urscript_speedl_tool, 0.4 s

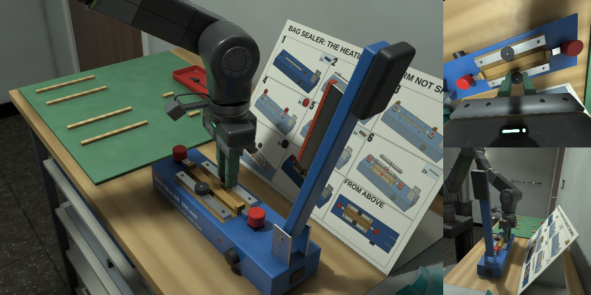R 14 493 656, 0 100 0, -39 0 92, 23. Base. Camera 571, 0 55 83, 100 -1 0

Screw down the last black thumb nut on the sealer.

speedl(in_tool([-0.003, 0.001, 0.000, 0.00, 0.00, 1.93]), a=5)
rq_move(254)
set_base([0.000, 0.000, 0.000])
